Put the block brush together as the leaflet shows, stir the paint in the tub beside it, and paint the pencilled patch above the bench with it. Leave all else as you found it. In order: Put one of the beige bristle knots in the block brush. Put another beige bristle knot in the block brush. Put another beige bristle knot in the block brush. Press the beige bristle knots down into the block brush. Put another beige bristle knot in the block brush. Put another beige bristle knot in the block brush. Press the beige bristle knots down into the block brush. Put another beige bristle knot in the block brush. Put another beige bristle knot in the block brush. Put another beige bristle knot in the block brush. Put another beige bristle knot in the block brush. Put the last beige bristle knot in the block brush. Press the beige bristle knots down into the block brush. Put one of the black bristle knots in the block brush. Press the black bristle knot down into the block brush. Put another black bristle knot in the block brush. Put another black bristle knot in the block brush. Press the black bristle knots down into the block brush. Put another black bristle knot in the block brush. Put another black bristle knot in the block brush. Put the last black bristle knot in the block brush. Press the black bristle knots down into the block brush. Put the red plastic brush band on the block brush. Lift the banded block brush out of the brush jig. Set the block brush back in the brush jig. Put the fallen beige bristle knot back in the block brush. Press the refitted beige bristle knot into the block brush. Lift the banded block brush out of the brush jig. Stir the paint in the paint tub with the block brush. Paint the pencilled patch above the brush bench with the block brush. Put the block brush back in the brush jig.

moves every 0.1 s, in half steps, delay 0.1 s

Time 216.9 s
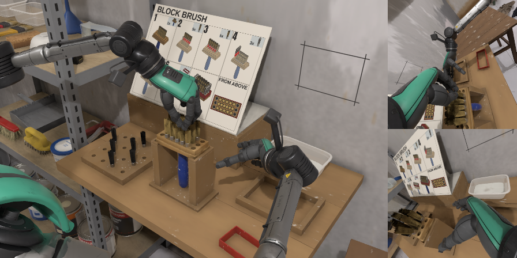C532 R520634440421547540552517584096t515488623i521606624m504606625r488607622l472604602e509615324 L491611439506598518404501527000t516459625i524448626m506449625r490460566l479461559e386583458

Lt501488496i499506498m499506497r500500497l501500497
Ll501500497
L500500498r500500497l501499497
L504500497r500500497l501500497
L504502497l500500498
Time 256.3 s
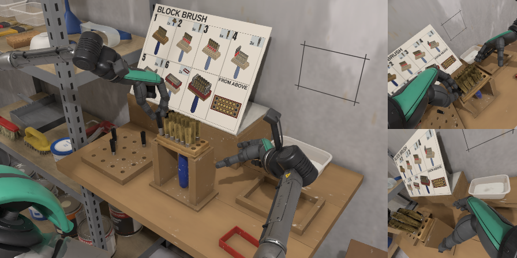C532 R520634440421547540552517584096t515488623i521606624m504606625r488607622l472604602e509615324 L474614456518598497421513440004t515462624i524440625m506444625r490457556l478458551e364588463

hold
L497502496504500499500
L495502495506500497500
L496502497505500495500
L498504498503500496500
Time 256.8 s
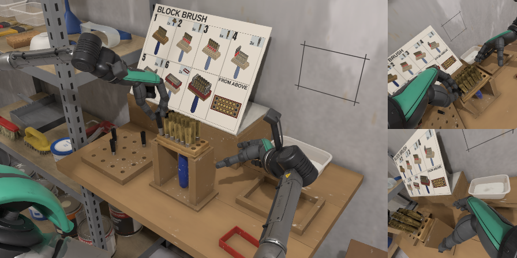C532 R520634440421547540552517584096t515488623i521606624m504606625r487607622l472604602e509615324 L474614455519598500422515440004t515462624i524440625m506444625r490457556l478458551e363588463

L498504498
hold
hold
hold
L500502500
L500504500
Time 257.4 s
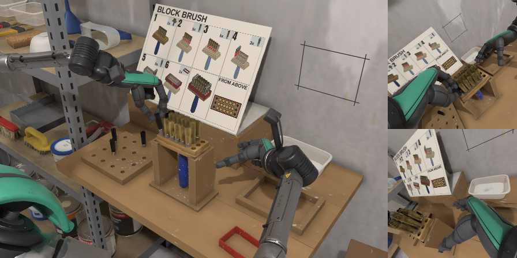C532 R520634440421547540552517584096t515488623i521606624m504606625r487607622l472604602e509615324 L474615455521598501422517440005t515462625i524440625m506444625r490457556l478458551e363589463

L500504500
Lt502489496
hold
hold
Lt501495499i499504499m500502500
